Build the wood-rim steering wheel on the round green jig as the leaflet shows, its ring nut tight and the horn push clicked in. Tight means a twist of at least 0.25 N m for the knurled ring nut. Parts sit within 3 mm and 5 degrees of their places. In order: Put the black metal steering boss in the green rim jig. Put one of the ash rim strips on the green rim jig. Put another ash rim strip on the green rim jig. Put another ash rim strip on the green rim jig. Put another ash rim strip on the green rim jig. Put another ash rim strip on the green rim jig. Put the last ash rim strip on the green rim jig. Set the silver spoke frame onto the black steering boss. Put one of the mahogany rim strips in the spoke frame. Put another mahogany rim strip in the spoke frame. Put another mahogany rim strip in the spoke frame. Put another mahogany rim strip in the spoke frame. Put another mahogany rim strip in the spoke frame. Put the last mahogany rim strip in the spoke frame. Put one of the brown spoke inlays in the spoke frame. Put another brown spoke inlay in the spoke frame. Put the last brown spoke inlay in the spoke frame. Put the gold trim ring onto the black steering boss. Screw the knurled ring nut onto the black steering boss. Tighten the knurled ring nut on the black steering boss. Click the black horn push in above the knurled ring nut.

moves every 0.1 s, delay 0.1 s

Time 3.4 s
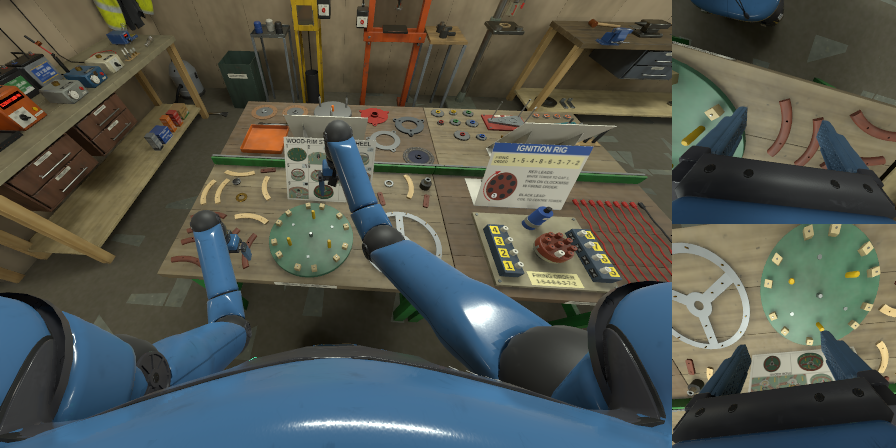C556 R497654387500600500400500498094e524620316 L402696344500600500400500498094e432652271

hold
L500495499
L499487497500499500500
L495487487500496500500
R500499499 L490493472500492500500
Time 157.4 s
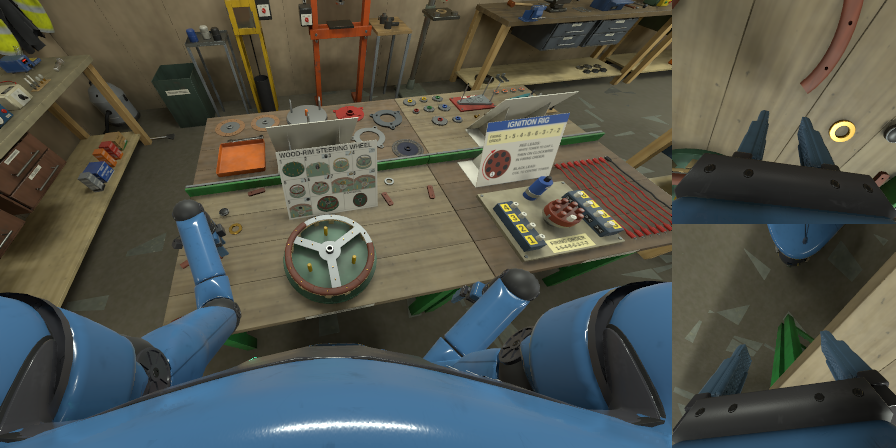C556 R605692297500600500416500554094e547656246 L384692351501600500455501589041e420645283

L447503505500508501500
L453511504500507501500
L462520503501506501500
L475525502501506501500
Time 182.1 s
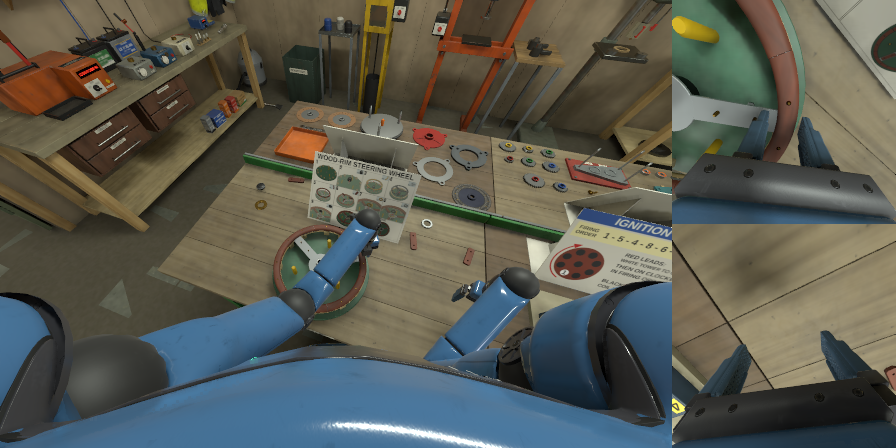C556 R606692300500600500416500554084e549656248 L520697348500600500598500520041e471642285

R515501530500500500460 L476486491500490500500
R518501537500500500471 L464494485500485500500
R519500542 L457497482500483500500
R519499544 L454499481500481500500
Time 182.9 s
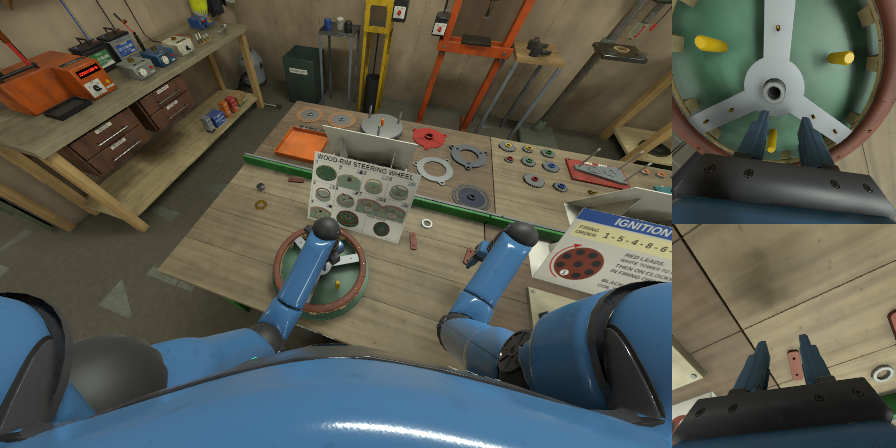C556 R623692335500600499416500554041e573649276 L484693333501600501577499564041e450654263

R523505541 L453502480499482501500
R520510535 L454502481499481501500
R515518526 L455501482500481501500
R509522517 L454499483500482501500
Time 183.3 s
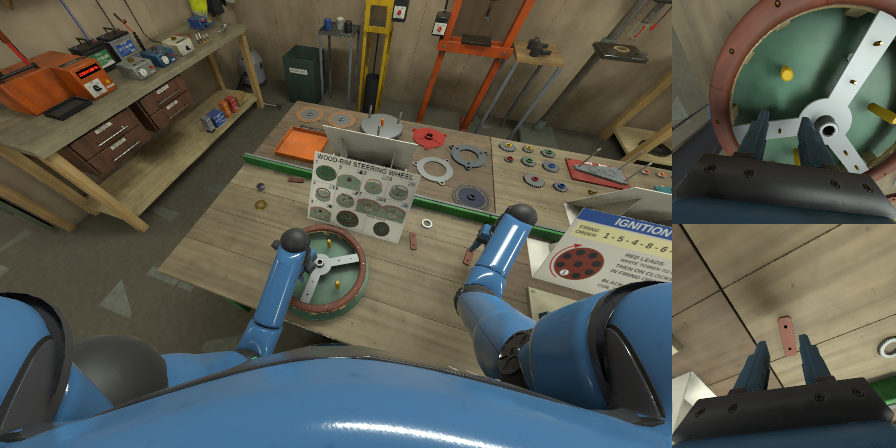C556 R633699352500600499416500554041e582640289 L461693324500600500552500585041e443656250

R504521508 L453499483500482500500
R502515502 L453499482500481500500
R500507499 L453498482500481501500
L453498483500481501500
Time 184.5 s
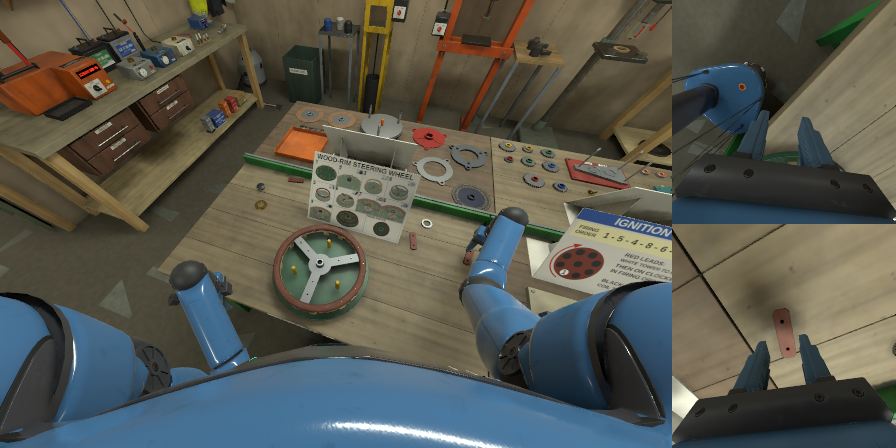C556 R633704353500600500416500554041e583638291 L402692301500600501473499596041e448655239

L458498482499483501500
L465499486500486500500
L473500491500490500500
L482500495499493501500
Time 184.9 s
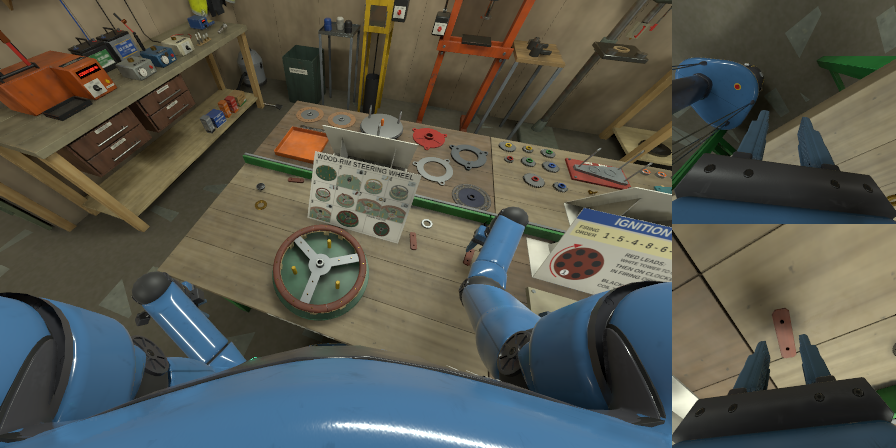C556 R633704353500600500416500554041e584638291 L387692295501600501453500588041e445656245

hold
hold
L500500500
hold
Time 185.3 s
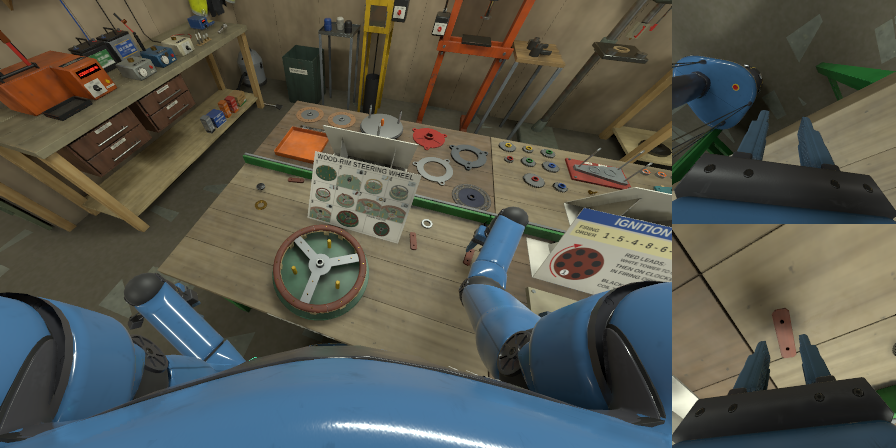C556 R633704353500600500416500554041e583638291 L385692294500600500451500587041e444656245

hold
hold
R500499499
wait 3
R500509500
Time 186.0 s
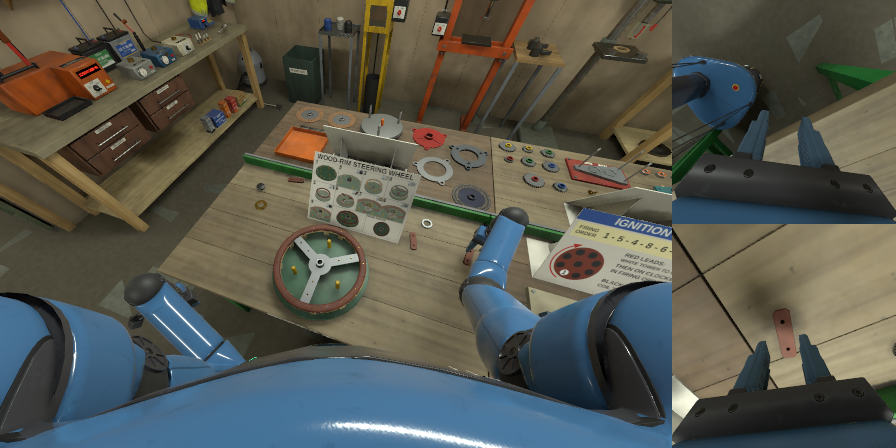C556 R633704353500600500416500554041e583638291 L385692294500600500451500587041e444656245

R499518501
R499521502
R499520502
R499514501
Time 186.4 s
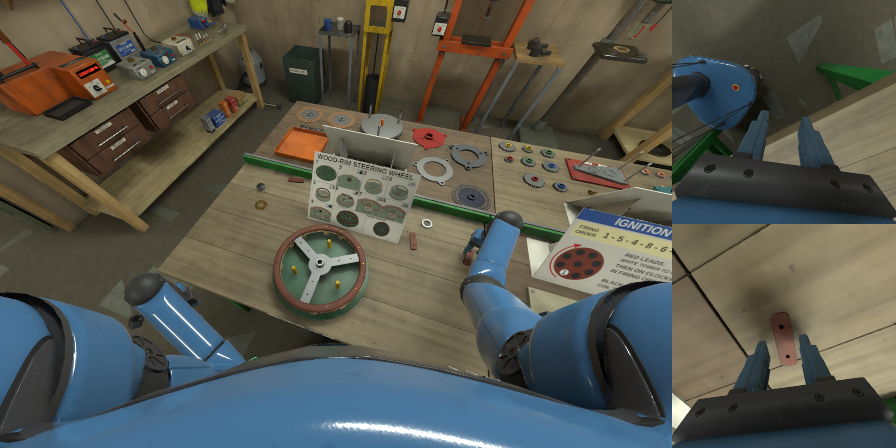C556 R633713353500600500416500554041e584637292 L385692294500600500451500587041e444656245

R500507500
hold
R500500499
R499500499500499500460
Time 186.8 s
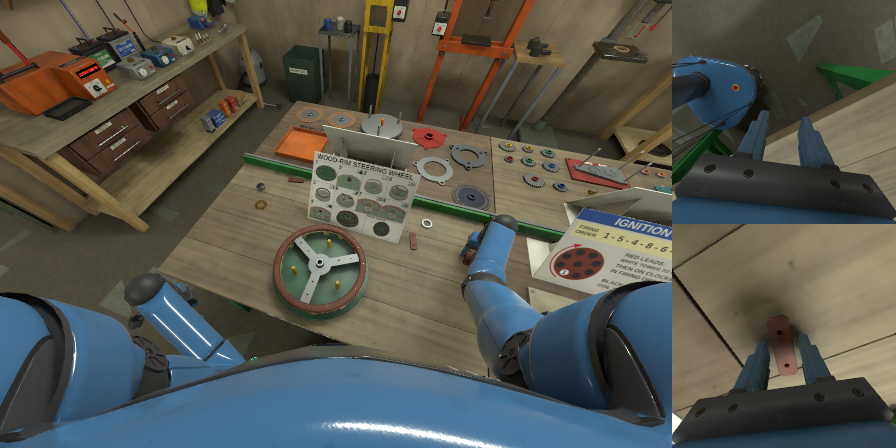C556 R633715354500600500416500554041e585636293 L385692294500600500451500587041e444656245

hold
hold
hold
hold
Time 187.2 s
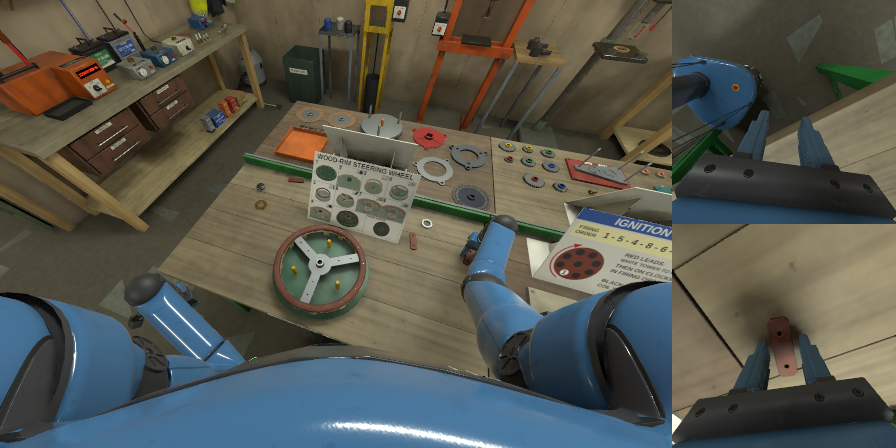C556 R633715353500600500416500554026e584637293 L385692294500600500451500587041e444656245

hold
R500498500
R501492501
R502485501
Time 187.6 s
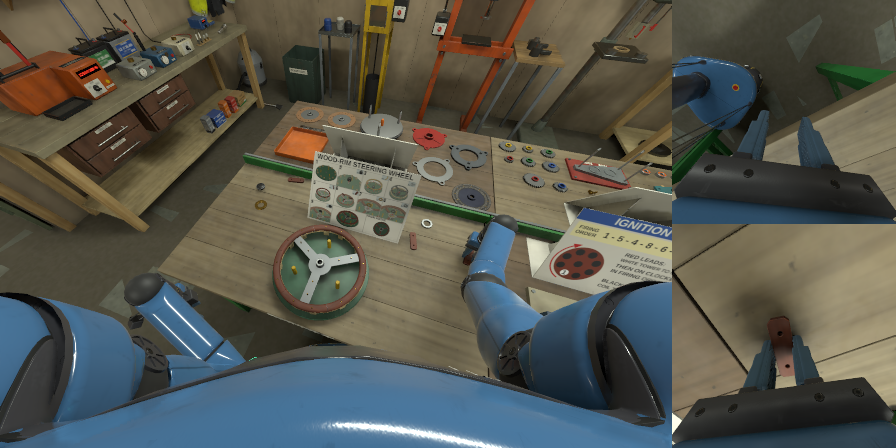C556 R633713354500600500416500554025e584637293 L385692294500600500451500587041e444656245

R502476501
R501471501
R500480500
R500493500
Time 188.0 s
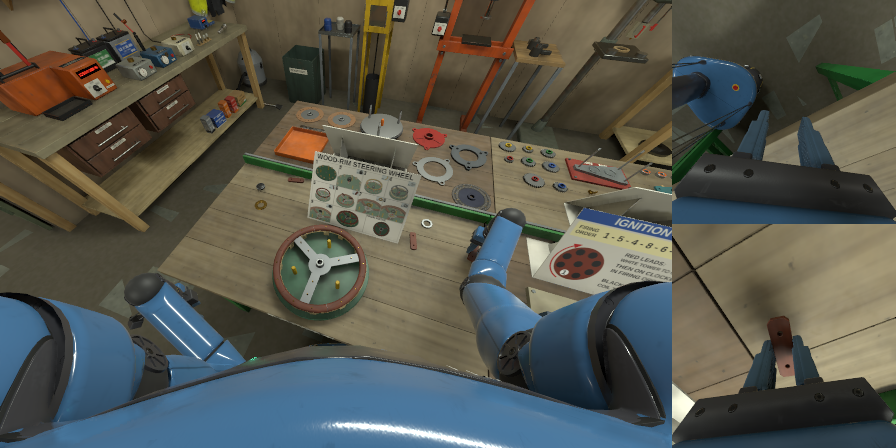C556 R634704354500600500416500554025e584638292 L385692294500600500451500587041e444656245

hold
hold
hold
hold
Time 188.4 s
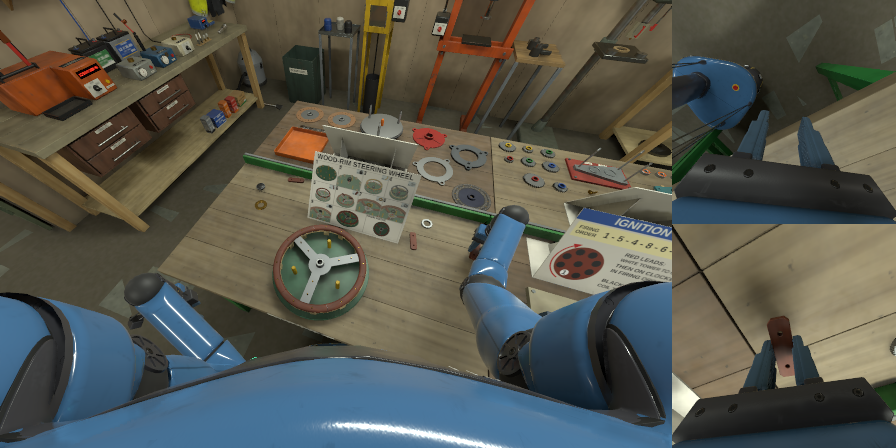C556 R633703354500600500416500554025e584637292 L385692294500600500451500587041e444656245

R496488499500502500500
R490477499500505500500
R478475499500506500500
R465478498500507500500
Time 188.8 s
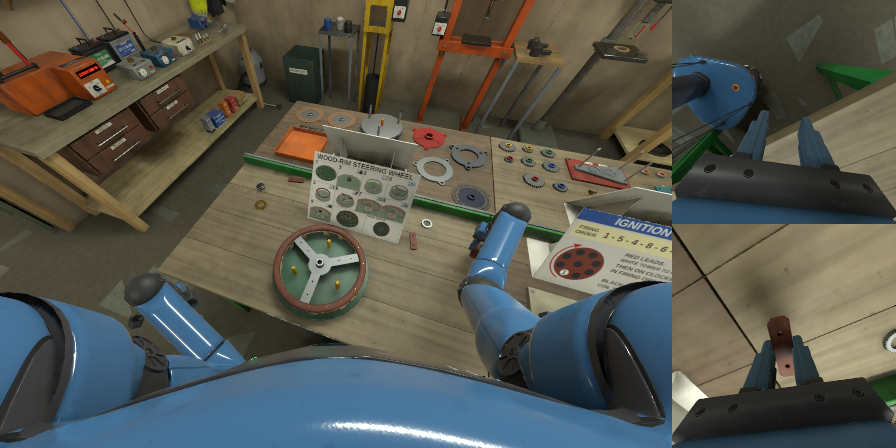C556 R630697354500600500418500558025e580640290 L385692294500600500451500587041e444656245

R456485497500508500500
R451493497500509501500
R448499496499510501500
R448503495499509501500
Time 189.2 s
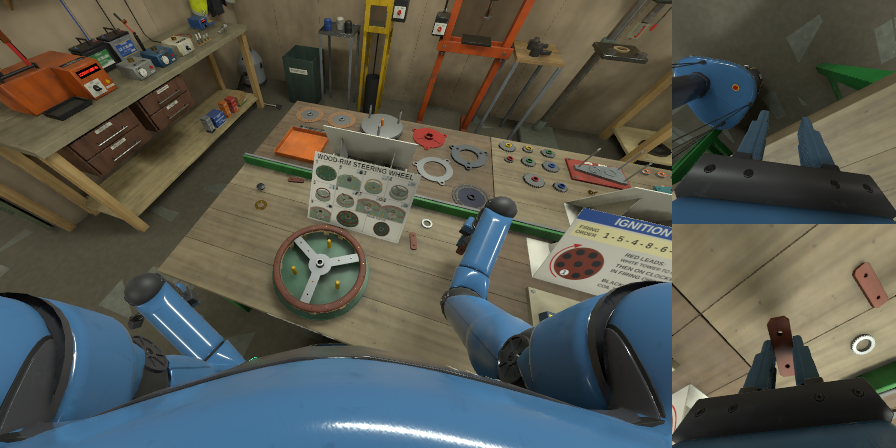C556 R608691352501600500428500569025e569647284 L385692294500600500451500587041e444656245

R449503495500509501500
R449501495500509500500
R448499495500509500500
R446498496500509501500
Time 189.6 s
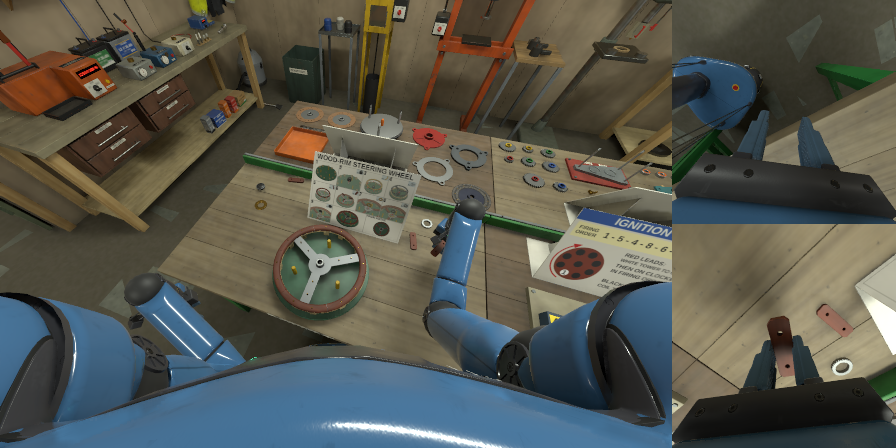C556 R587692351501600500437501577025e559651276 L385692294500600500451500587041e444656245

R445499498500509501500
R445500499500509501500
R445500496500509501500
R446499494500509501500
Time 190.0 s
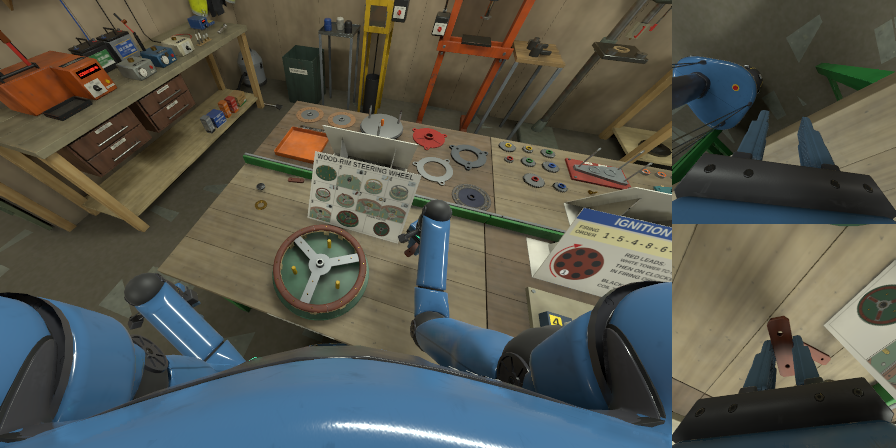C556 R560691349501600500450500587025e552653272 L385692294500600500451500587041e444656245

R448500494500509501500
R449500495500509500500
R448500495500509500500
R446500495500509501500
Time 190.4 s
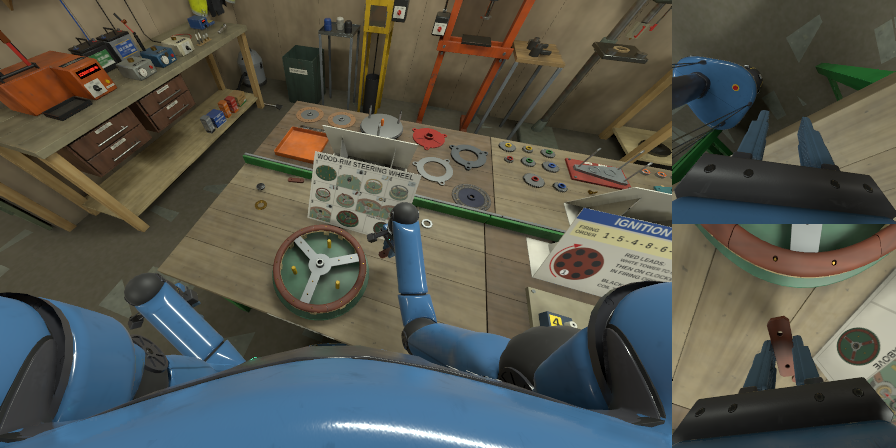C556 R539691347501600500461500592025e547653270 L385692294500600500451500587041e444656245

R445501495500509501500
R446501497500509501500
R451500498500509501500
R459501498500508501500
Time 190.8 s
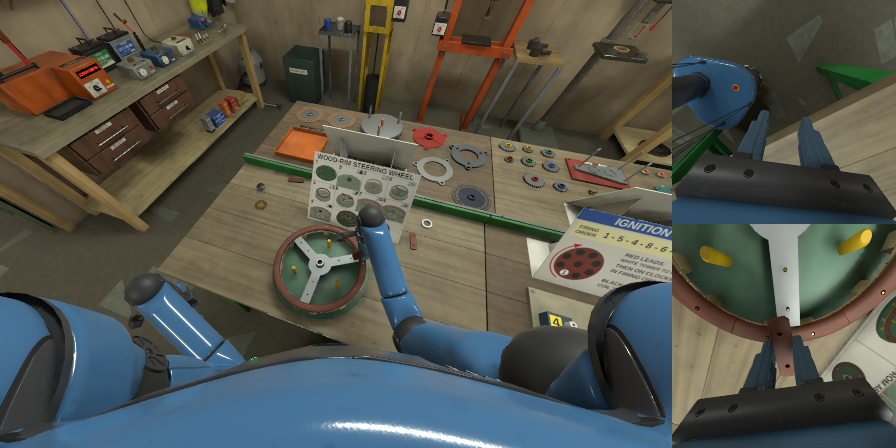C556 R516692345501600500474500597025e541652272 L385692294500600500451500587041e444656245

R471506498500505501500
R482510499500503501500
R492507500
hold
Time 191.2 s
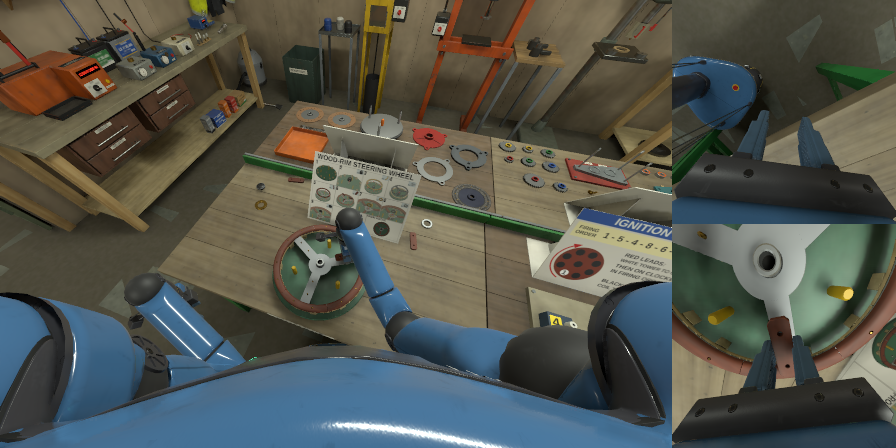C556 R504695344500600500482500598025e538652273 L385692294500600500451500587041e444656245

R500500500
hold
hold
R500502500
R500506499
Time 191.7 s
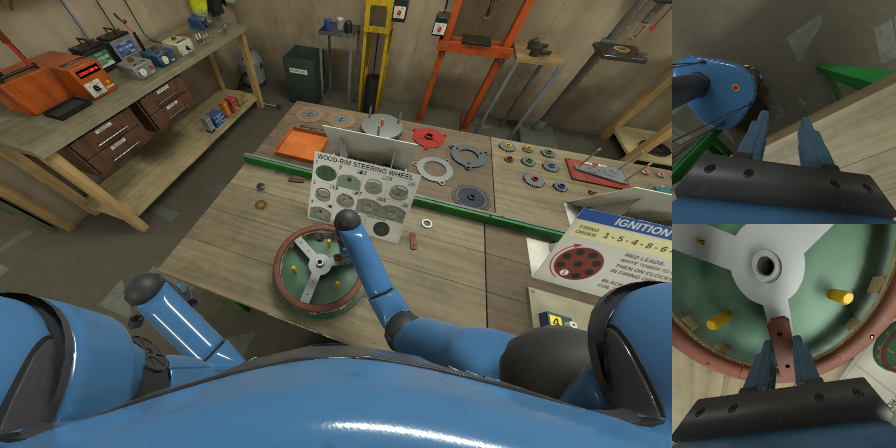C556 R504695344500600500482500598025e538652273 L385692294500600500451500587041e444656245

R500507499
R501506500
R501507501
R501508500
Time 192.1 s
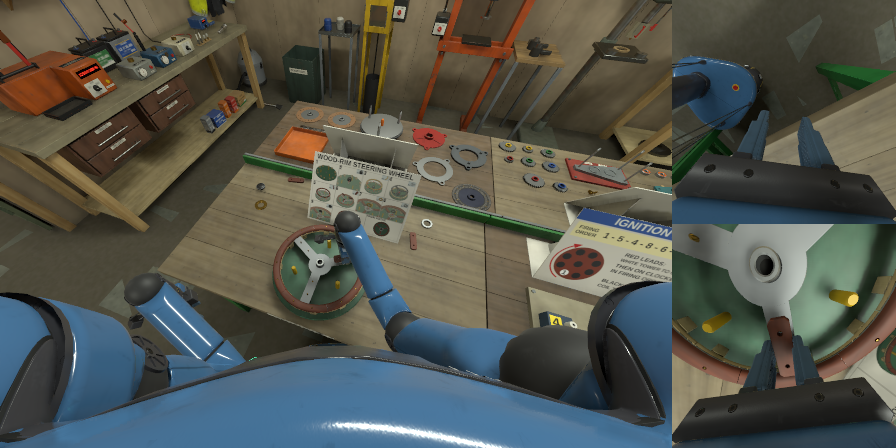C556 R504698344500600500482500598025e538652273 L385692294500600500451500587041e444656245

R501508500
R500507500
hold
R499501500
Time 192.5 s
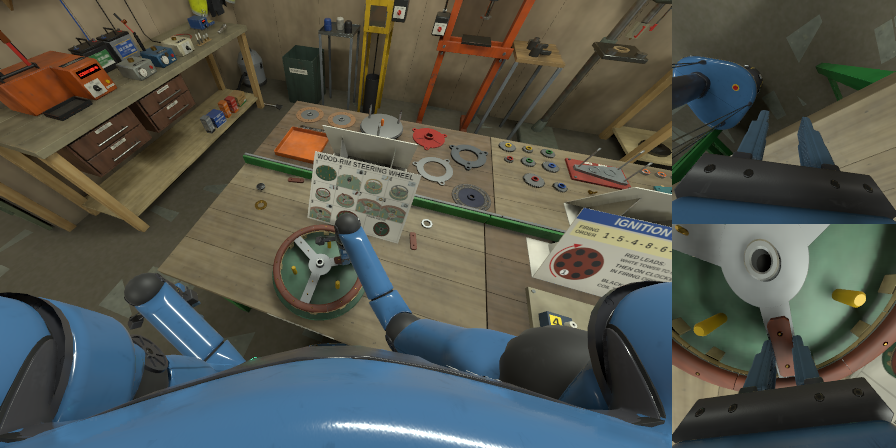C556 R504701344500600500482500598025e538652273 L385692294500600500451500587041e444656246

hold
hold
R500501500500500500515
hold
hold
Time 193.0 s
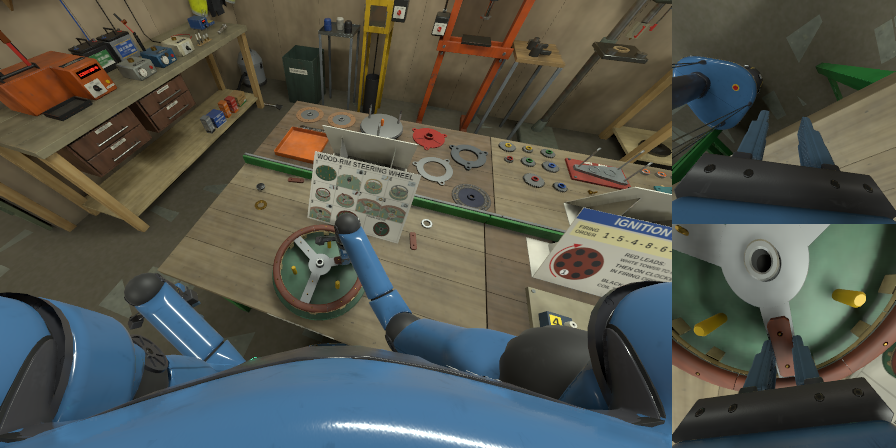C556 R504701344500600500482500598032e538652273 L385692294500600500451500587041e444656245

hold
hold
hold
R500493499
R500483499
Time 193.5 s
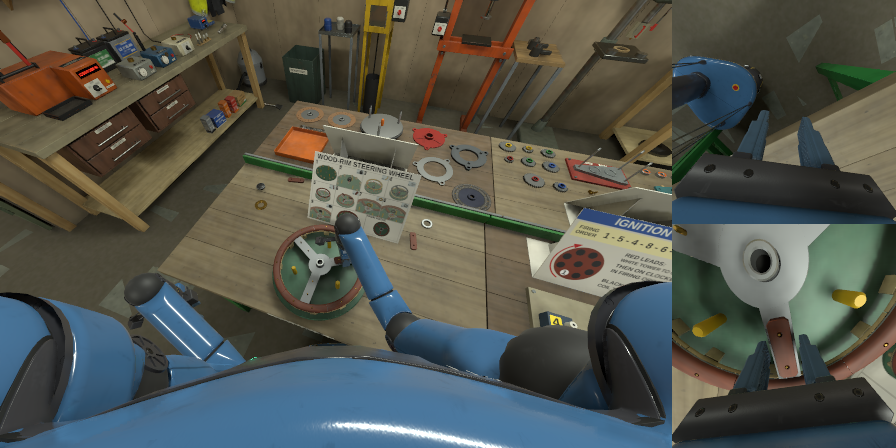C556 R504701344500600500482500598040e538652272 L385692294500600500451500587041e444656245

R507479502500496500500
R519483505500490499500
R530489509500485500500
R536495512500483500500
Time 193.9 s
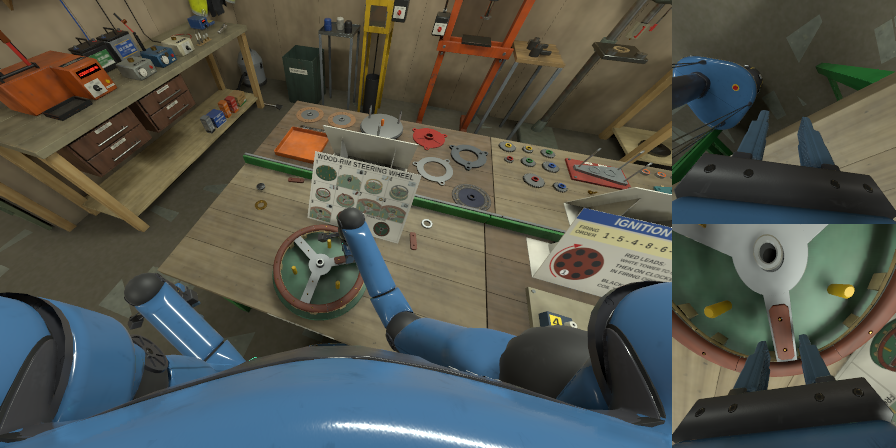C556 R510693346500600500471500596040e540652274 L385692294500600500451500587041e444656245

R539498513500482500500
R539498513500482500500
R539498513500482499500
R538499513500482499500
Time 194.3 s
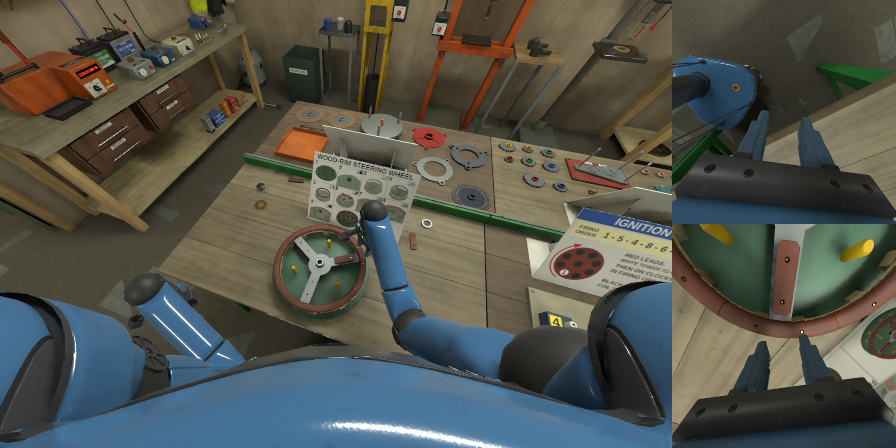C556 R529692352500600500443500582040e544652276 L385692294500600500451500587041e444656245

R539499514500482499500
R541500516500482500500
R542500516500482500500
R541499515500482499500
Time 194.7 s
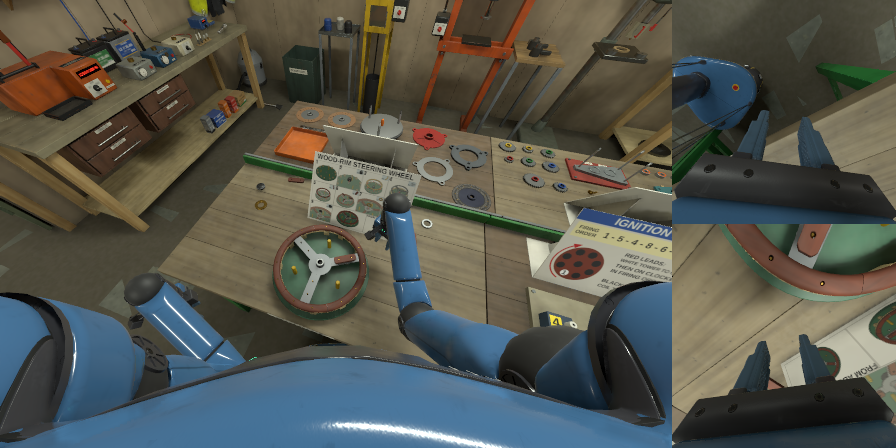C556 R545692358499600500425500566040e549650281 L385692294500600500451500587041e444656245

R539499514500482499500
R538499514501482500500
R538501513501482500500
R538503513500482499500
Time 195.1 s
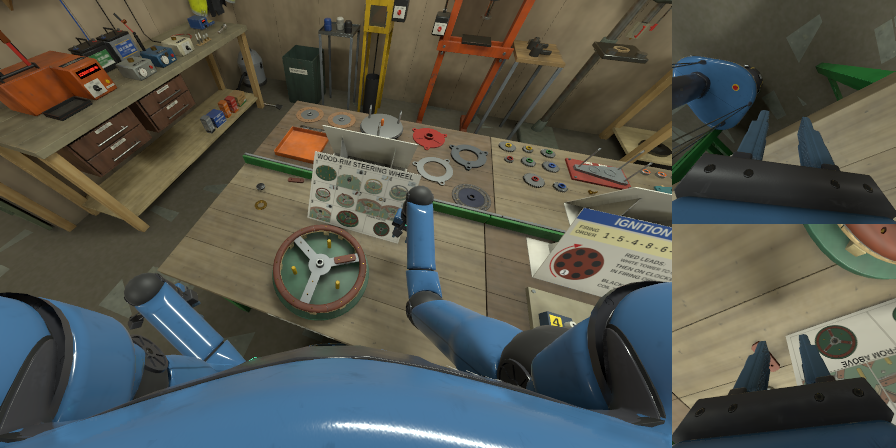C556 R563691365499600500409499542040e555647287 L385692294500600500451500587041e444656245

R535507513500483499500
R531512511500485500500
R523515507500488500500
R512516504501492499500
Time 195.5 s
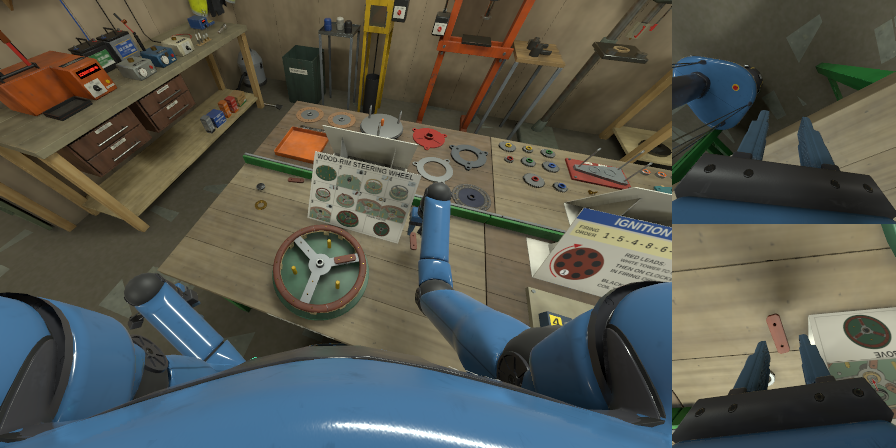C556 R578696370499600500402499519040e560644293 L385692294500600500451500587041e444656245

R503513501501496499500
R500506499
hold
hold
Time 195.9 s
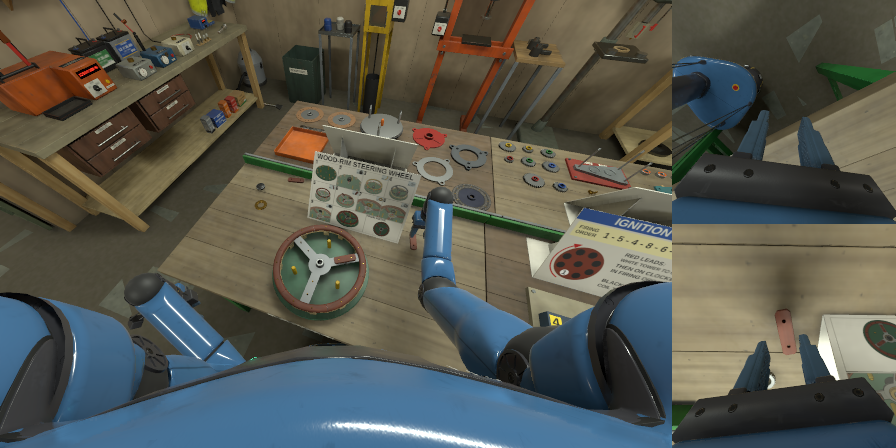C556 R580700370500600500401500513040e561644292 L385692294500600500451500587041e444656245

hold
R499503499
R499507498
R500514498
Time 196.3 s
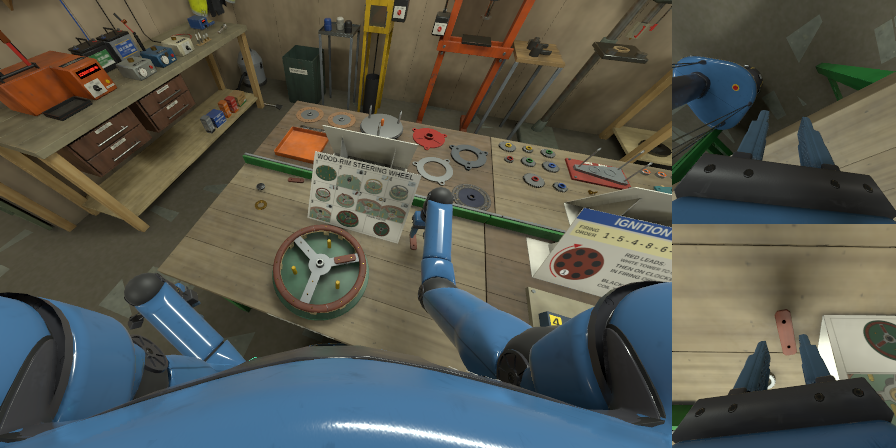C556 R579702370500600500401500513040e560644292 L385692294500600500451500587041e444656245

R501521499
R500525499
R500524500
R500517500
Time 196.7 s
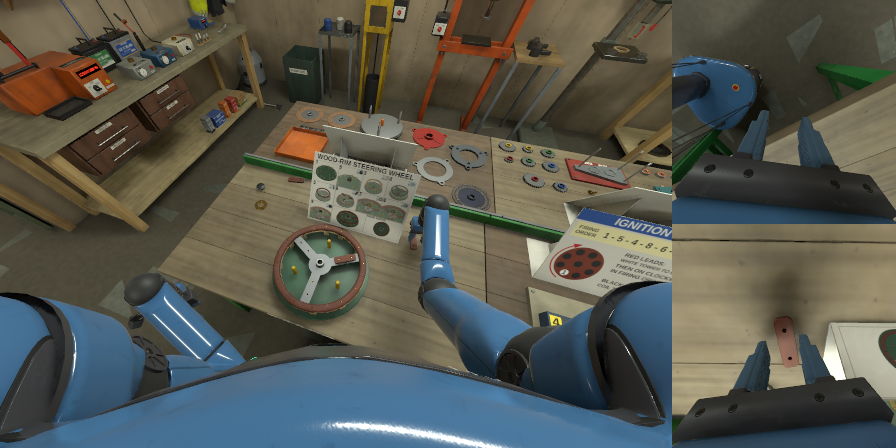C556 R580711369500600500401500513040e561644292 L385692294500600500451500587041e444656245

R500509500
R500503500
hold
hold
